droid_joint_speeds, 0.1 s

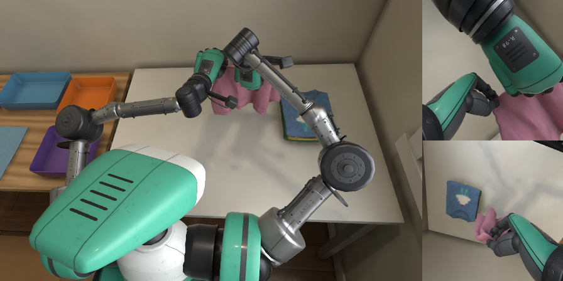R joints -22 138 77 91 98 -96 -117, 617 -231 1075, 86 -29 -42, -40 13 -91, 1, tips 17 41 123, 20 58 126, 5 57 125, -13 51 121, -28 53 109. L joints 129 15 -79 100 31 -78 76, 628 -111 1078, 70 -15 -70, -68 16 -71, 0, tips 18 -39 124, 21 -52 126, 7 -49 126, -13 -47 121, -27 -49 109. Torso joints 81. Base. Camera -1 -209 1642, 53 15 -84, 13 -99 -9

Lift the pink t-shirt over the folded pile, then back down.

[0.00, 0.00, 0.00, 0.00, 0.00, 0.00, 0.00, 1.00, 0.000, 0.000, 0.000, 0.000, 0.000, 0.000, 0.000, 0.000, 0.000, 0.000, 0.000, 0.000, 0.000, 0.000, 0.000, 0.00, 0.00, 0.00, 0.00, 0.00, 0.00, 0.00, 1.00, 0.000, 0.000, 0.000, 0.000, 0.000, 0.000, 0.000, 0.000, 0.000, 0.000, 0.000, 0.000, 0.000, 0.000, 0.000, 0.000, 0.000, 0.000, 0.00]
